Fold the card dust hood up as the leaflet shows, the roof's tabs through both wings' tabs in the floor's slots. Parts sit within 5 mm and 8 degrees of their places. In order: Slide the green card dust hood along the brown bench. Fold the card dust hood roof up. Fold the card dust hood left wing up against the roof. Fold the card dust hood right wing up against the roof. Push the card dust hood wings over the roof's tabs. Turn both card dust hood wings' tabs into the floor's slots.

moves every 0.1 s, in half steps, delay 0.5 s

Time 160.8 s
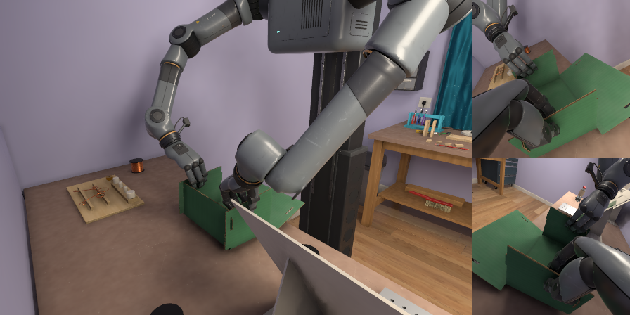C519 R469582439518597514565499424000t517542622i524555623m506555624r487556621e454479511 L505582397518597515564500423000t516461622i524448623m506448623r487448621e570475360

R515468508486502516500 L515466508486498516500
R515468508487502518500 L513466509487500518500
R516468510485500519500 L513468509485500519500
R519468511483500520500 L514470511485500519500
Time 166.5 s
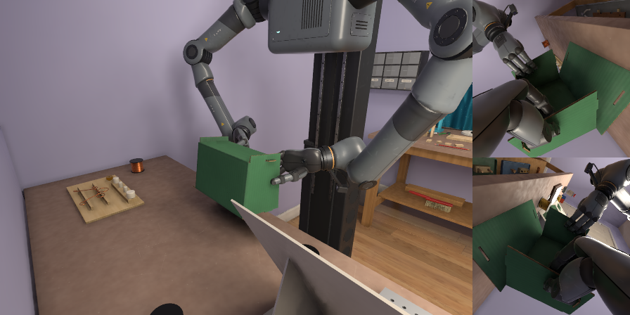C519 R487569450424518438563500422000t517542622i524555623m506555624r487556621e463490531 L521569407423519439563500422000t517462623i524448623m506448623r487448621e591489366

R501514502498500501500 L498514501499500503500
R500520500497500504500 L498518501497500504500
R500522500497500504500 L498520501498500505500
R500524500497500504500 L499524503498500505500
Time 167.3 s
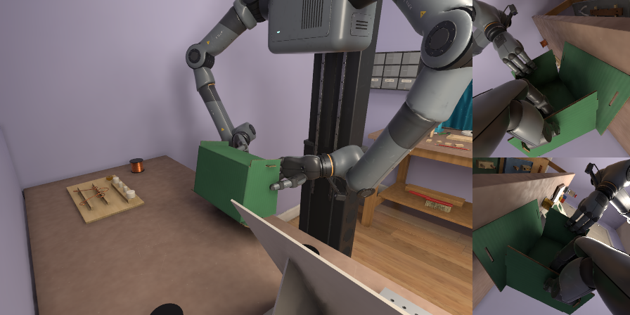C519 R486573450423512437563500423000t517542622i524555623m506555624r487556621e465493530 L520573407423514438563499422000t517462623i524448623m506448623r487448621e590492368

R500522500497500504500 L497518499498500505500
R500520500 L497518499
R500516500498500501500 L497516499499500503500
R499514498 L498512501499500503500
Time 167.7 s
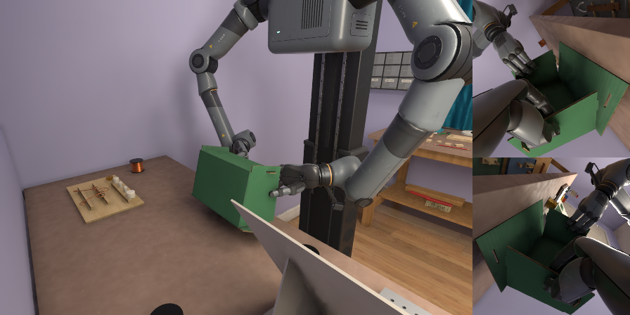C519 R486578450422507437563500422000t517542622i524555623m506555624r487556621e468498528 L520578407422508438563500422000t517462623i524448623m506448623r487448621e589497372

R502512499498500501500 L500508500
R502508499
hold
hold
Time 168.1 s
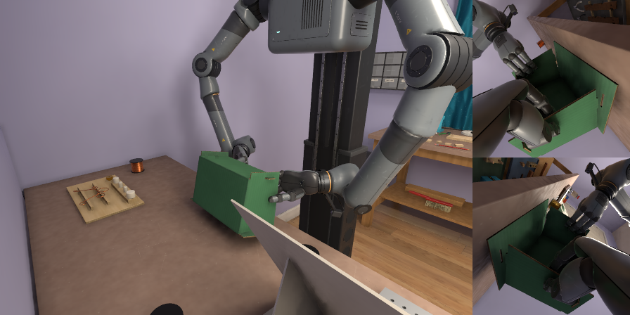C519 R486581450422504437563500422000t517542622i524555623m506556624r487556621e471501526 L520581407422505437563500422000t517461623i524448623m506448623r487448621e588500375

R499504498504500498500 L497502499502500499500
R496504497504500495500 L495502498504500498500
R495502496504500494500 L494502496504500495500e491494496
R495502496505500493500 L494502496506500495500e490492494
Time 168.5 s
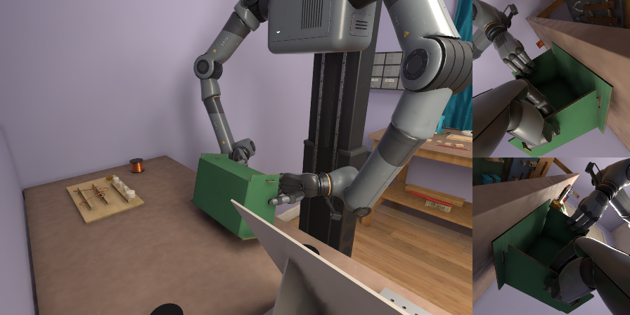C519 R485583449422503437563500422000t517542622i524555623m506556624r487556621e473503525 L520583406422505437563500422000t517461623i524448623m506448623r487448621e588502376

R495504496505500493500 L493502495506500495500
R495504494507500492500 L493502495507500492500
R495504494507500492500e486488494 L493502495507500492500
R493506495506500490500 L492502493507500492500
R492506493508500489500 L492502493507500492500
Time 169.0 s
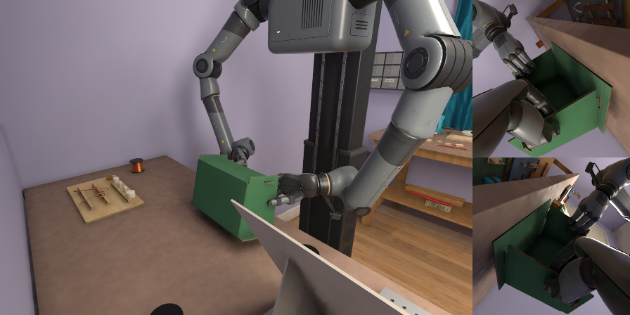C519 R485583449422506437563500422000t517542622i524555623m506556624r487556621e472502525 L519583406422507437563500422000t517461623i524448623m506448623r487448621e587501375

R492506493508500489500 L490502494509500491500
R493506495508500489500 L490504494510500493500
R493506495508500489500 L491504496508500494500
R494504496509500491500 L493506495507500492500
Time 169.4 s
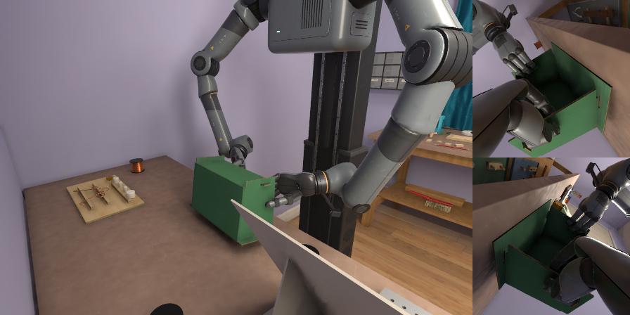C519 R483584448423513438563500422000t517542622i524555623m506556624r487556621e469499525 L518584405423515438563499422000t517461623i524448623m506448623r487448621e587498373

R495504498507500492500 L493506495507500492500r501510494
R495504498505500493500 L494504496506498495500
R494504496505500493500 L496504497506498495500
R495504496504500494500 L496502497506500495500
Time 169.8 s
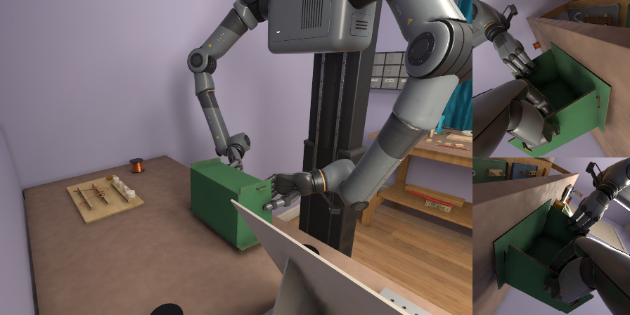C519 R481585446424522439563500422000t517542622i524555623m506556624r487556621e467497524 L516585403424524439563500422000t517461623i524448623m506448623r487448621e586496371

R496504497503500496500 L496502497
L497502499502500499500
R497504499501500497500 Li499513494r501509495
hold
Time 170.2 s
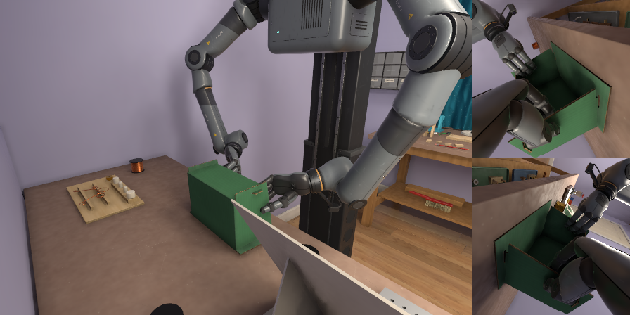C519 R480586446426530440563500422000t518542622i524555623m506556624r487556621e465495524 L514586402426531440563499422000t517461623i524448623m506448623r487448621e585494369

hold
R498504501498500501500 L500504500499500503500
R498506501499500503500 L500506500
R501506502499500503500 L503506501498500505500
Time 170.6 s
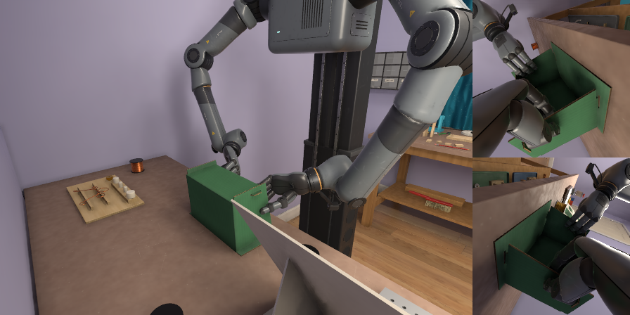C519 R480586445427534441563500422000t517542622i524555623m506556624r487556621e464494524 L514586402427535441563499422000t517461623i524448623m506448623r487448620e585493368

R501506502497502504500 L503506501498498505500
R502508504497502504500 L503508501497498504500
R502510504497500504500 L503508501497500504500
R501510502 L503508501
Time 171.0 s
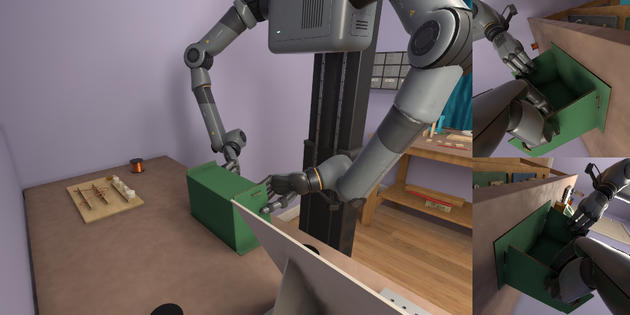C519 R480586445427534440563499423000t517542622i524555623m506556624r487556621e464494524 L514586402427535441563499422000t517461622i524448623m506448623r487448620e585493368

R501510502498500501500 L503510501499500503500
R500512500
L500510500
hold
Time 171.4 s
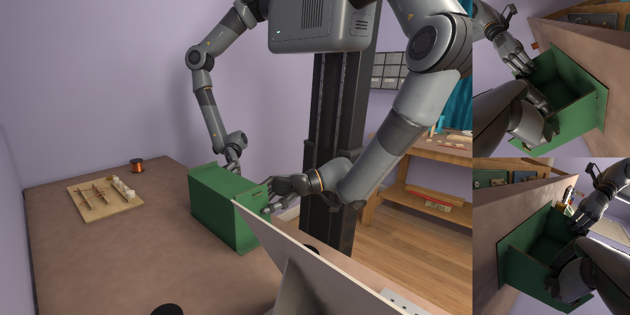C519 R480587446426531440563500422000t517542622i524555623m506556624r487556621e465495524 L514587402426532440563499422000t517461622i524448623m506448623r487448620e585494369

hold
R497506499 L499506498
R498502501 L501502497
R497500499 L501500497
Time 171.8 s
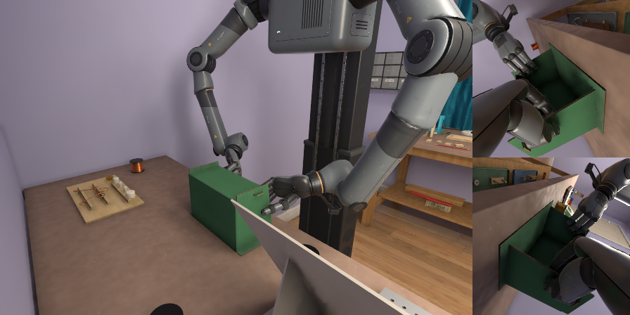C519 R481588446426528439563499422000t517542622i524555623m506556624r487556621e466496524 L515588403426530440562500422000t516461622i524448623m506448623r487448620e585495370

R499496498 L501496497
R498494501 L502494499
R498492501 L501492497
hold
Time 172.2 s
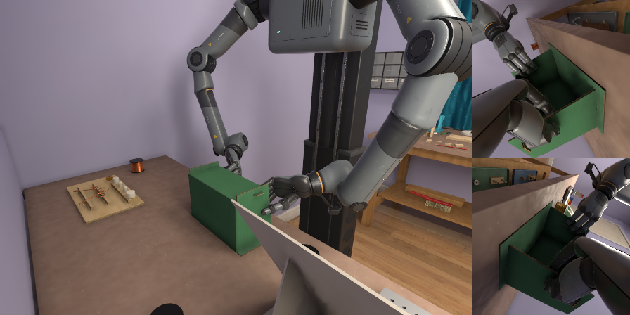C519 R481588446426529439563499422000t517542622i524555623m506556624r487556621e466496524 L515588403426530440563500422000t516461622i524448623m506448623r487448620e585496370

hold
L500500500
hold
L502500499
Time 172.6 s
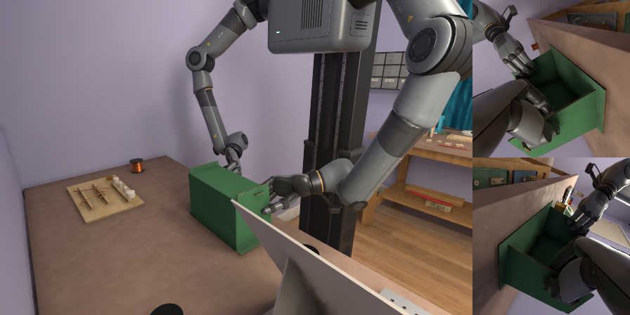C519 R481587446426529439563500423000t518542622i524555623m506556624r487556621e466496524 L515587403426531440562499422000t517461622i524448624m506448624r487448620e585495370

R504500500 L505498497
R513500498500502500500 L511498495
R518500500 L514500493501500502500
R521500498500502500500 L519500493501502502500
R521500498502504499500 L522500491
R520502499 L522500491
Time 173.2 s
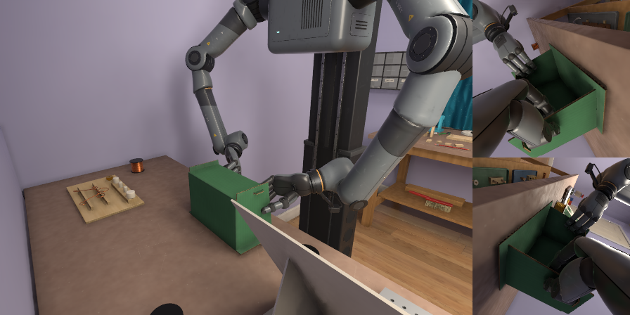C519 R481586446426529439563500423000t518542622i524555623m506556624r487556621e465495524 L515586403426530440562499422000t517461622i524448624m506447624r487448620e586494369

R513506500499502498500 L519504493502500499500t506469484i499513494m500510495r501509495
R509508500 L512506494
R503508501 L506508495501500502500
R498508501 L503510496
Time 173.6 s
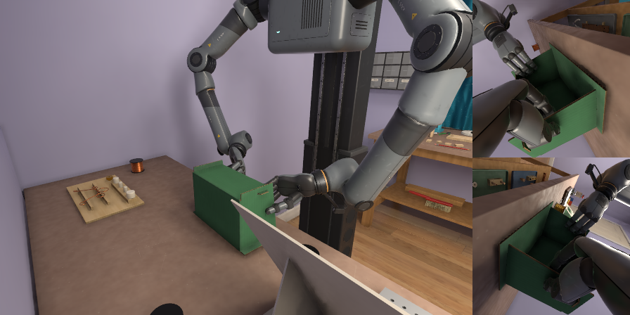C519 R484586445425529440563500422000t518542622i524556623m506556624r487556621e467497525 L517586402425530441562499421000t517461622i524448624m506447624r487448620e587494369

hold
hold
hold
R498504501
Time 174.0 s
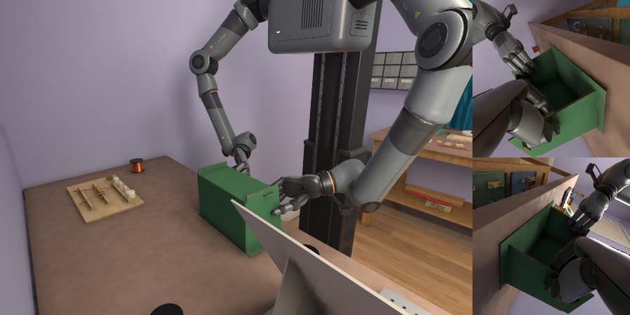C519 R488587445425530441561500421000t518543622i524556623m506556624r487556621e469499525 L521587400425531442561499421000t517461622i524448624m506447624r487448620e588493368

R500506500t505522489i499486494m500493497 L499504498t505476489i499510496m500507496r500506497
Rt502508497i500495498m500498499r500499500 Lt502491497i500503499m500503499r500502499
Rt500499500i500501500m500501500r500501500 Lt500501500i500499500m500499500r500499500
Rt500499500i500502500r500502500 Lt500501500i500499500m500499500r500499500
Rt500499500i500502500m500502500r500502500 L499504498t500501500i500498500m500498500r500498500
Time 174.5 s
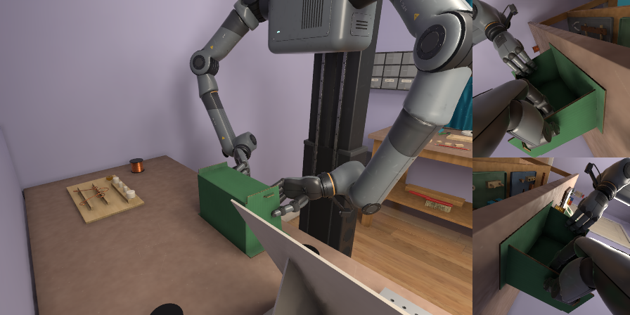C519 R488587445425529441561499421000t517543622i524556623m506556624r487557621e469499524 L521588400425530442561500421000t517461622i524448624m506447624r487448620e588493369

Rt501498500i500502500m500502500r500503500 Lt500502500i500498500m500498500r500498500
Rt501493500i501506500m500506500r499506500 Lt501505500i501494500m500493500r499492500
Rt500486501i501513501m500511500r499509500 Lt501512500i501487500m500487500r499488500
Rt500482501i502517501m500514500r499510500 Lt501516500i502483500m500486500r499484500
Rt499486501i501511501m500511500r499510500 Lt500513501i501486501m500487501r499487500
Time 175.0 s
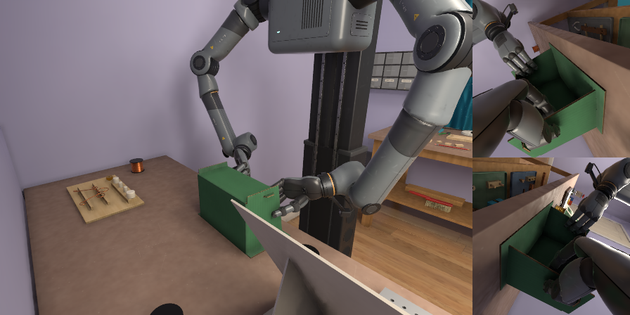C519 R488588445425530441561500421001t517540622i524557623m506558624r486558621e469500524 L521588400425531442561500421001t516463623i524446624m506446624r487446621e588494369

Ri500504500r499508500
Rt500496500 Lr500496500
Rr500502500 Li500499500m500498500
hold
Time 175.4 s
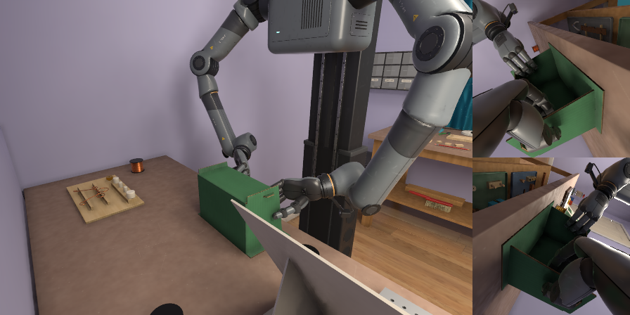C519 R488588445425530442561500421013t517534622i525564624m506564624r486564621e469500524 L521588400425531442561500421013t517468623i525440624m506439624r486439620e588494369

hold
hold
R509500504t500496500i500503500m500503500r500503500 L508500507t500502500i500498500m500498500r500498500
R519498511e503502501 L516498514e500500500
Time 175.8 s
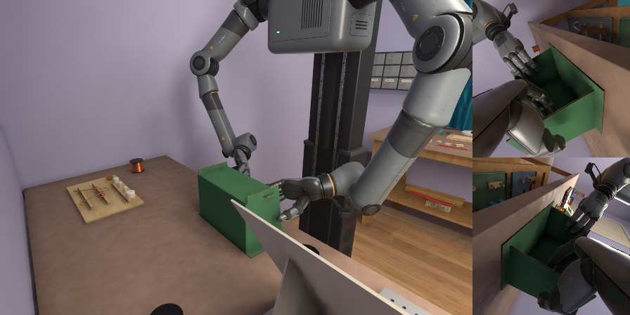C519 R488588445425530441561500421038t517520623i526575624m506575624r485575621e469500524 L521588400425531442561500421039t517481624i526426625m506426625r485426621e588494369

R530498519t500493500i501507500m500507500r499507500e505504504 L526496520t500507500i501493500m500493500r499493500
R537496524t500497500i500503500m500503500r500503500e510506511 L533494526t500502500i500498500m500498500r500498500
R545494531t500493500i501507500m500507500r499507500e514508518 L544494534t500506500i501494500m500494500r499494500
R549492538t500498500i500502500m500502500r500502500e513508520 L551492539t500502500i500498500m500499500r500499500
R552486545t500493500i501507500m500507500r499506500e511506526 L558488540t500507500i501493500m500493500r499493500
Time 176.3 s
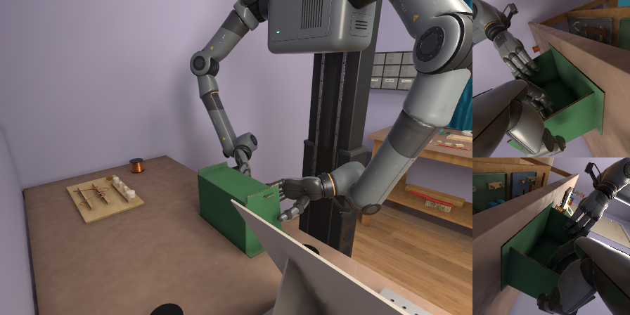C519 R489588445425530441561499421042t517517623i526576624m506576624r485576621e470500524 L522588401425531442561500421041t517482624i526425625m506424625r485424621e588494369

R551476551t500498500i500501500m500501500r500501500e508500529 L562480538t500502500i500499500m500498500r500498500
R544466551t500493500i501506500m500506500r499506500 L560468530t500506500i501494500m500494500r499494500
R534458550t500499500i500501500m500501500r500501500 L557458520t500503500i500498500m500498500r500498500
R525450545t500494500i501507500m500507500r499507500 L551450512t500508500i501492500m500493500r499493500
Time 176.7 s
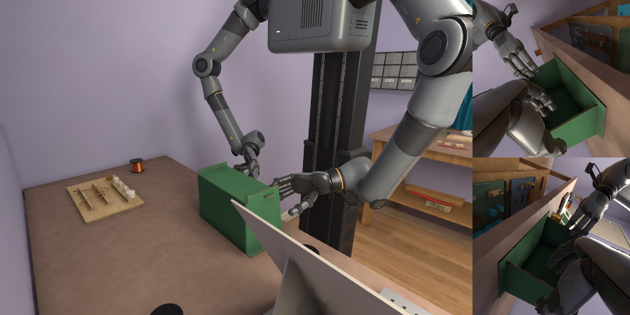C519 R497587451425530442561500421054t517511623i527582624m506583624r484583621e471501526 L530587407425531442561500421052t517487624i527419625m506419625r484419621e590495370

R518446540t500499500i500501500m500501500r500501500 L541448506t500503500i500497500m500497500r500497500e546464485
R511446535t500494500i501506500m500506500r499506500 L534446501t500507500i501493500m500493500r499493500
R505448527t500499500i500501500m500501500r500501500e492470542 L528448497t500504500i500497500m500496500r500496500
R501458520t500493500i501506500m500506500r499506500e496472540 L520458494t500509500i501492500m500491500r499492500
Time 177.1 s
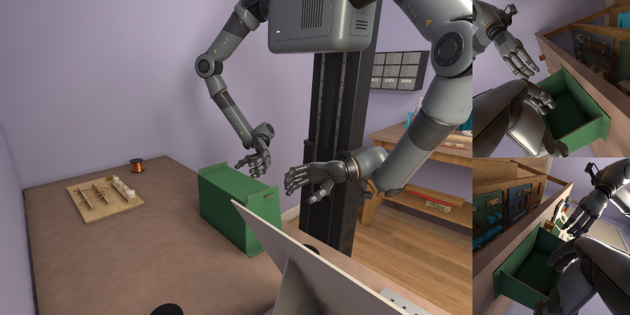C519 R507581462425530441561500421064t517506623i527587624m506587624r484587621e473501533 L543581415425531442561500421062t516492624i527414625m506414625r484414621e597494370

R497470513t500490500i501510500m500510500r499510500 L512470494t501511499i501492500m500488500r499492500e522472491
R498486505t500486499i501510500m500514500r499514500 L507482496t501511498i501491499m500488500r499489500
Li501493498r499491500
R500500500i500504499
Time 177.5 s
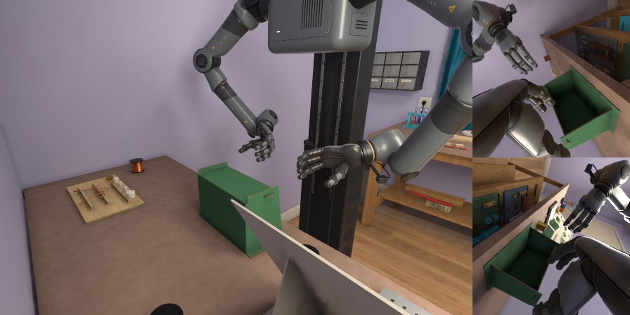C519 R510570470425530442561500421073t517502623i528592625m506592624r483592621e470495540 L551570416425531442561500421075t516499624i528408625m506408625r483408621e605487367

hold
hold
hold
hold
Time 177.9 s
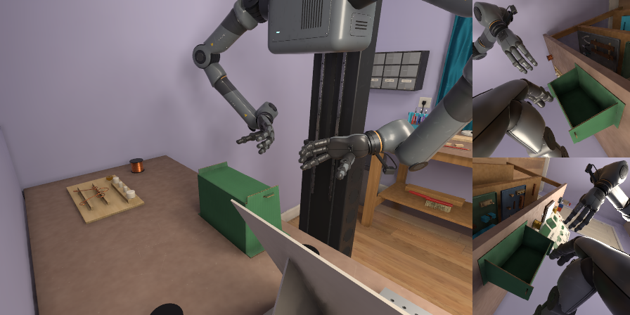C519 R510565472425530441561500421096t516489623i529603625m506604625r482604622e469491546 L554564415425531442561500421096t517511623i529397625m506395625r482396621e610481365

hold
hold
hold
hold
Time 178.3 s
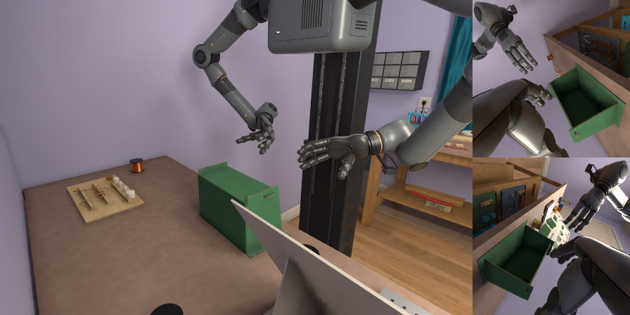C519 R510565472425530441561500421096t517487622i529605624m506607624r482607621e469491546 L554564415425531442561500421096t517513622i529394623m506393625r482393621e610481365

hold
hold
hold
hold
